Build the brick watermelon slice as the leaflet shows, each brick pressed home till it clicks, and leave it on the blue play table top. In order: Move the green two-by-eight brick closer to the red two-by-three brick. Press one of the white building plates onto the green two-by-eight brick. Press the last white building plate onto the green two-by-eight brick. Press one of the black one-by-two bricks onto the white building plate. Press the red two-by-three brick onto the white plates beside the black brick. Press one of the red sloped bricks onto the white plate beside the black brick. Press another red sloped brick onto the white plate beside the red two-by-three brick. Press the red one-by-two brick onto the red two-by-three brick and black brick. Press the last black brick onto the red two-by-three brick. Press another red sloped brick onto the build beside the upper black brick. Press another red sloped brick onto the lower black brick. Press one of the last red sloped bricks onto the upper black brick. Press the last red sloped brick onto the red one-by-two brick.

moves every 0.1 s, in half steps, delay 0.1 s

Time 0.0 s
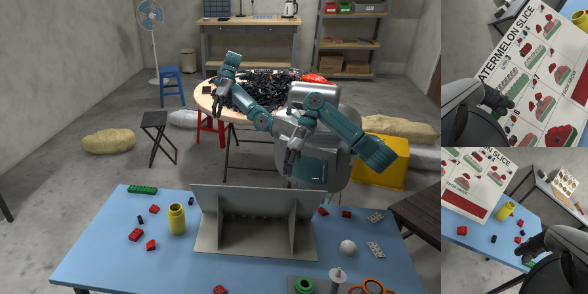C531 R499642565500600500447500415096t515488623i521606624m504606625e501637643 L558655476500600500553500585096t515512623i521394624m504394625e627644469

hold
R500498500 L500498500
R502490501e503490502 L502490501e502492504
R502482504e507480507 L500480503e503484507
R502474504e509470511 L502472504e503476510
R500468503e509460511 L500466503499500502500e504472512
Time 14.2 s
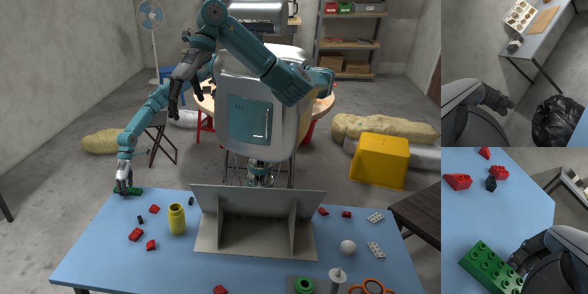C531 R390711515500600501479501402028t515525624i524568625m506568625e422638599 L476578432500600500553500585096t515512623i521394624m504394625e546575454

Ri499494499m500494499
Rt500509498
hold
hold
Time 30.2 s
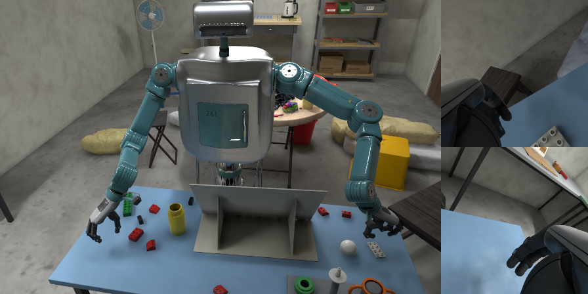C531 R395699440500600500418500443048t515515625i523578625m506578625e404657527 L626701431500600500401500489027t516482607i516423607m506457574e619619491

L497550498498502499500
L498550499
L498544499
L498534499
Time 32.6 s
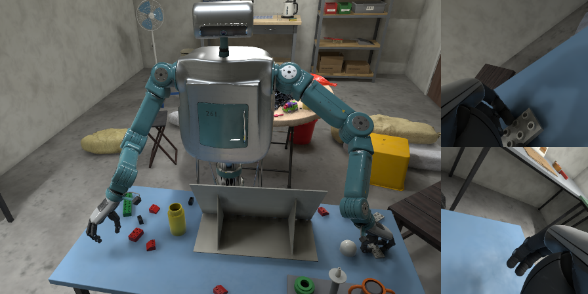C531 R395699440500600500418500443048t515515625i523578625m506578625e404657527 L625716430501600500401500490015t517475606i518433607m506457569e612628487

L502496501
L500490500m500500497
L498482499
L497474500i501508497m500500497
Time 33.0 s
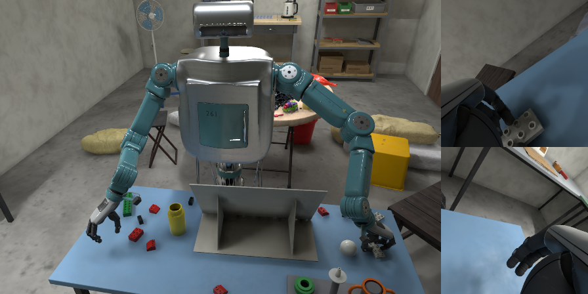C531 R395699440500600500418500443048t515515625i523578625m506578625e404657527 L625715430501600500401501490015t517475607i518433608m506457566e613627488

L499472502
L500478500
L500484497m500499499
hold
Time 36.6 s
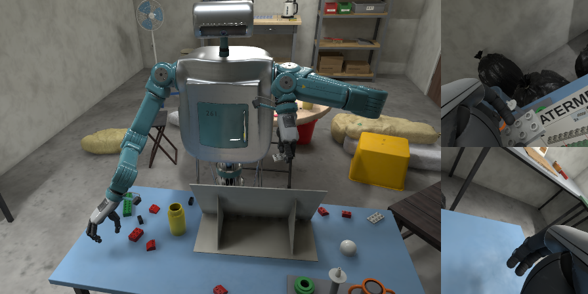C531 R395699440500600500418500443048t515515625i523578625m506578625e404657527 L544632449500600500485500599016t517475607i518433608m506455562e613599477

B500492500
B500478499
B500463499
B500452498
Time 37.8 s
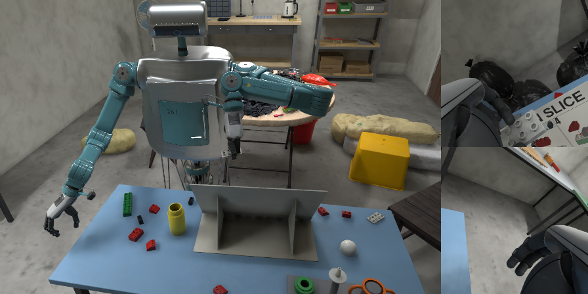C531 R356699448500600500418500443048t515515625i523578625m506578625e365657534 L505632456500600500486500599016t517475607i518433608m506455562e573599483

hold
hold
hold
hold
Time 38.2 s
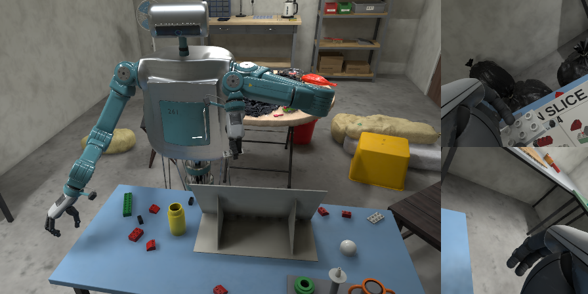C531 R356699447500600500418500443048t515515625i523578625m506578625e366657534 L506631456500600500486500599016t517475607i518433608m506455562e574598483

L490488503500502500500e493486493
L474476506500506500500e483466483
L442462513500514500500e457446464
L413456519500522500500e433430452
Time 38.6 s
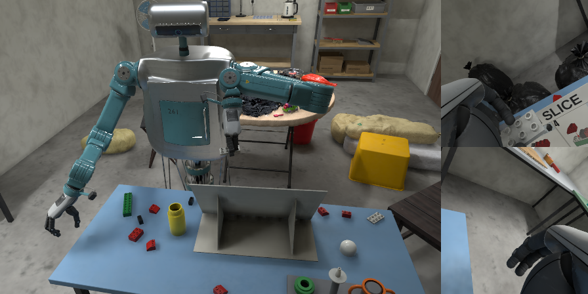C531 R356699447500600500418500443048t515515625i523578625m506578625e366657534 L502628457500600500489500599016t517475607i518433608m506455562e572595481

L392464524499526502500e417426451
L383480530500528503500e407432458
L381492533500532503500e403448463
L380496530500534503500e400468468
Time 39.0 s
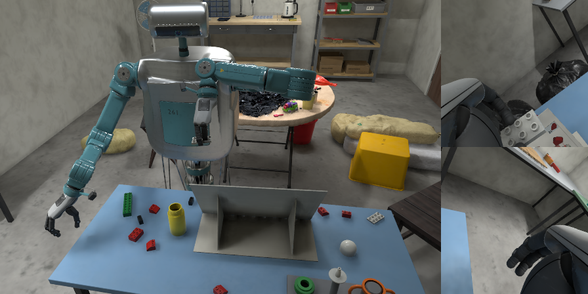C531 R356699447500600500418500443048t515515625i523578625m506578625e366658534 L478622463500600500509500600016t517475607i518433608m506455562e555580471

L381500529500536503500e402488472
L381508529500536503500e404502476
L383522527499538504500e408514481
L387536525501540506500e417532485
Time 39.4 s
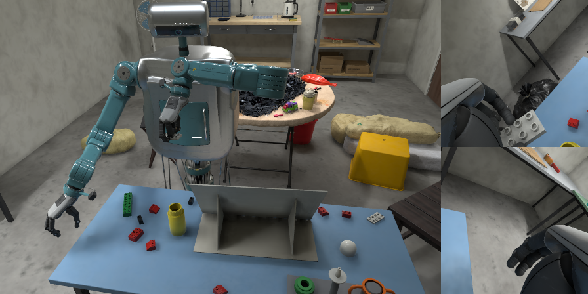C531 R356699447500600500418500443048t515515625i523578625m506578625e366657534 L453623469499600500535500594016t517475607i518433608m506455562e533576465

L394554525502540504500e424556486
L401570525502540504500e431564490
L411582522501542506500e443560497
L421592518499542504500
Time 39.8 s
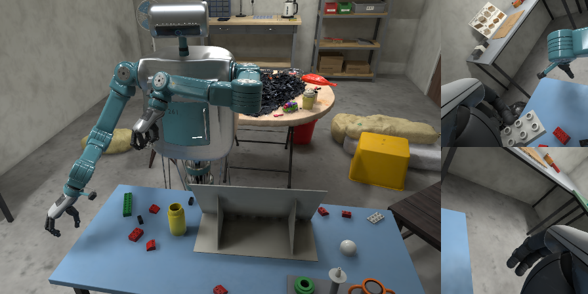C531 R356699447500600500418500443048t515515625i523578625m506578625e366657534 L430635475498600502561499579016t517475607i518433608m506455562e515585463

L431600515499540504500
L436606514502538504500
L445610512502538504500
L452614512502536504500e475568511
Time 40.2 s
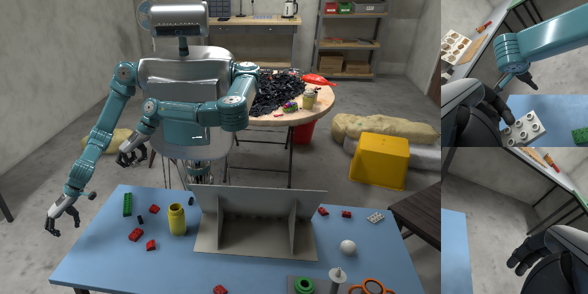C531 R356699447500600500418500443048t515515625i523578625m506578625e366657534 L415657478497600504581500559016t517475607i518433608m506455562e506598463

L456616513502534504500
L455616512500534503500e476592527
L455618512500532503500e480618542
L457616511500528503500e479622557
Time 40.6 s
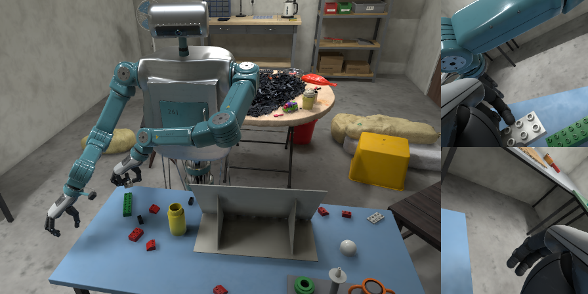C531 R356699447500600500418500443048t515515625i523578625m506578625e366657534 L405681481498600506593500536016t517475607i518433608m506455562e499614467

L465604507500522503500e480602559
L474586506500516503500e479576554
L486562502t500495498e487552540
L494540501499504502500e494534525
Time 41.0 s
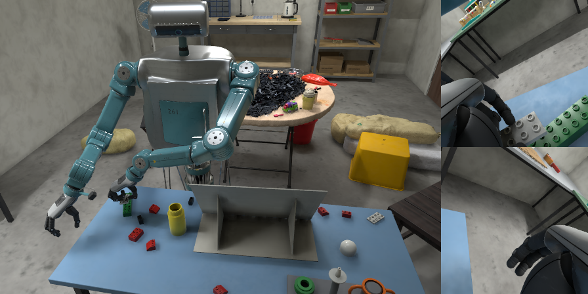C531 R356699447500600500418500443048t515515625i523578625m506578625e366657534 L398701483498600507598501522016t517475607i518433608m506455562e494635479

L498526499e498524516
L500520500e500520514
L500516500e500516514
L500514500e500514514
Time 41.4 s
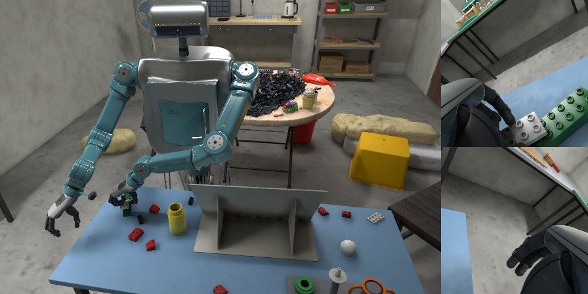C531 R356699447500600500418500443048t515515625i523578625m506578625e366657534 L397706483497600507598501520016t517475607i518433608m506455562e493640483

L500510500
L500506500
hold
hold
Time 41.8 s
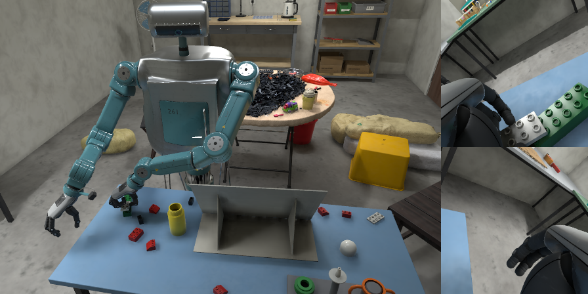C531 R356699447500600500418500443048t515515625i523578625m506578625e366657534 L397708483497600507598502520016t517475607i518433608m506455562e493642485

L502502501512496501500
L500504503523494502500
L502504504528496502500
L502504504525496503500
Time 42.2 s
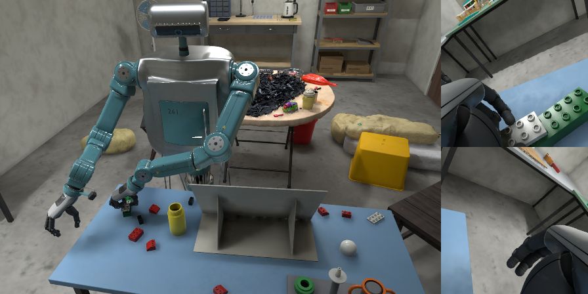C531 R356699447500600500418500443048t515515625i523578625m506578625e366657534 L397708484496598520597500523016t517475607i518433608m506455562e493643485

L502504501516498502500
L500502500
L500502500
L500504500
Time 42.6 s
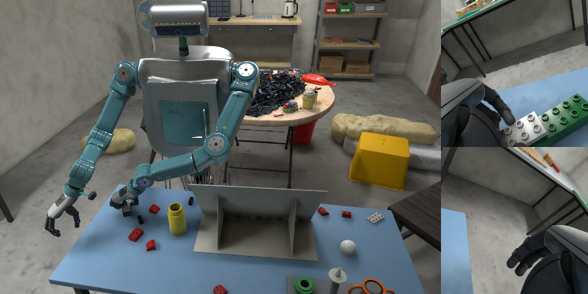C531 R356699447500600500418500443048t515515625i523578625m506578625e366657534 L398709485495596527597499524016t517475607i518433608m506455562e492643486

L500506500
L500506500
hold
hold
L500498500
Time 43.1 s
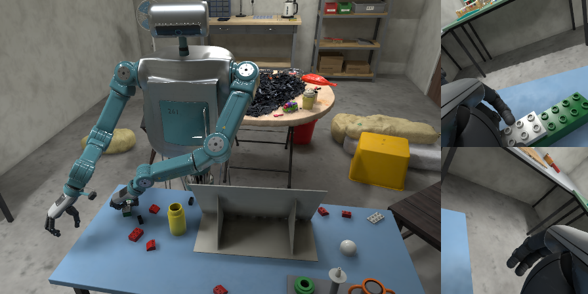C531 R356699447500600500418500443048t515515625i523578625m506578625e366657534 L398710485495596527597499524016t517475607i518433608m506455562e492643486

L501494498
L503494500
L503496500500498500500
L502502501
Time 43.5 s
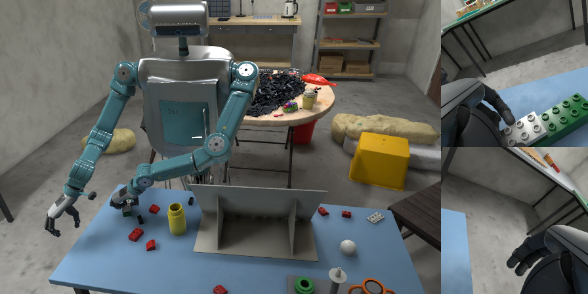C531 R356699447500600500418500443048t515515625i523578625m506578625e366657534 L398709485495596527597499524016t517475607i518433608m506455562e493643486

L500506500
L500508500
L500506500
hold
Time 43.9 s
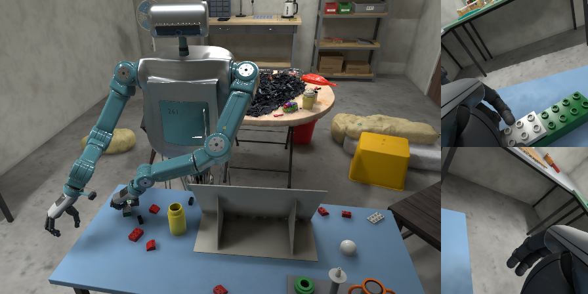C531 R356699447500600500418500443048t515515625i523578625m506578625e366657534 L398710485494596527597499525016t517475607i518433608m506455562e493643486

hold
L500498500
L502494501
L500492500
L499496502500502500500
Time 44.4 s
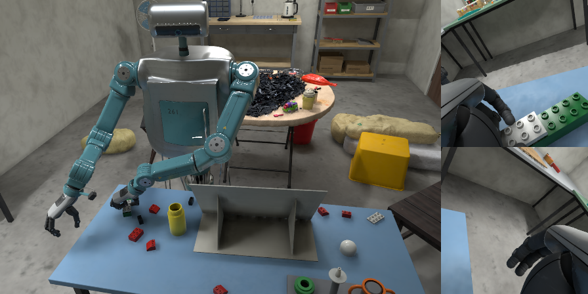C531 R356699447500600500418500443048t515515625i523578625m506578625e366657534 L398709485495596527597499525016t517475607i518433608m506455562e493643486

L499502502
L500508500
L500508500
L498506499
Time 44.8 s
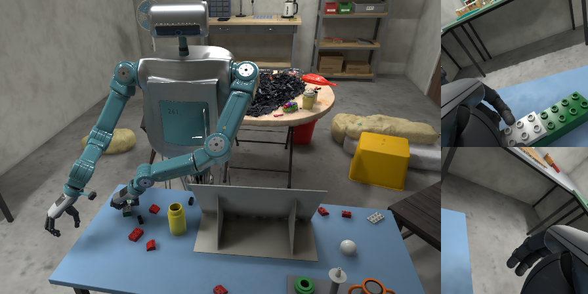C531 R356699447500600500418500443048t515515625i523578625m506578625e366657534 L398710485495596527597499524016t517475607i518433608m506455562e493643486

hold
L500504500
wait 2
L500510500t500490496i501512495m500500501
L500516500t501487495i502514493
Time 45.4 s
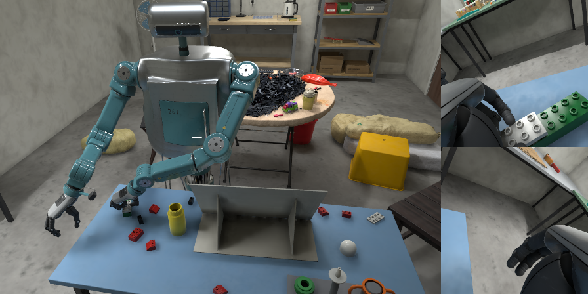C531 R356699447500600500418500443048t515515625i523578625m506578625e366657534 L398710485495596527597499524016t517475607i518433607m506455562e492643486

L503522500
L503528500
L503530500
L503530502t500485494i501513495
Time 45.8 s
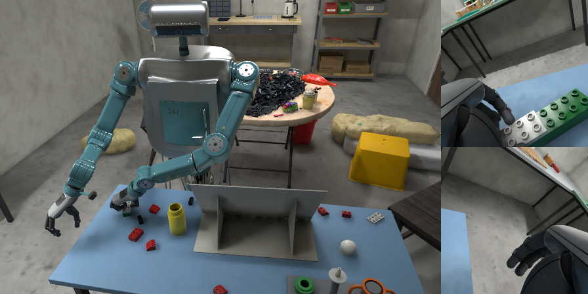C531 R356699448499600500418500443048t515515625i523578625m506578625e366657534 L397711484494596527597499524017t518476607i519434606m506455563e491644487

L503528502
L504526501500500497500
hold
hold
L504520501t500492498i501507499
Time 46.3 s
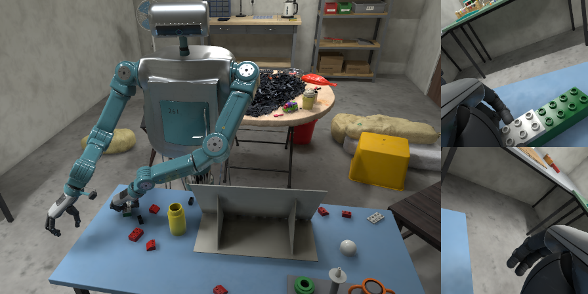C531 R356699448499600500418500443048t515515625i523578625m506578625e366657534 L397712485494596526597500523017t518476607i518434605m506455563e491644488

L503516500t500499500i500501500
L503510500t500501500i500499500
L503504500t500502500i500498501
L503500500t499503500i499498501
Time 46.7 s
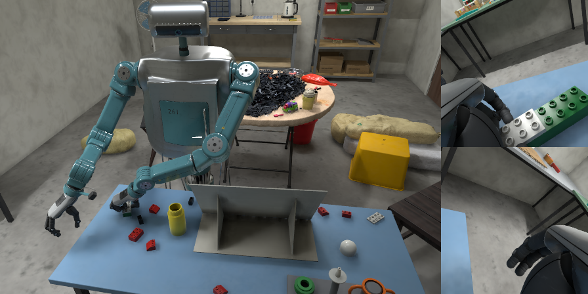C531 R356699447500600500418500443048t515515625i523578625m506578625e366657534 L397713485495596526597499524018t518477607i518433605m506455563e491644488

Lt499504500i499497500
Lt499505500i499494501m500501504
Lt499503500i499494502m500500506
Li499495502m500500506
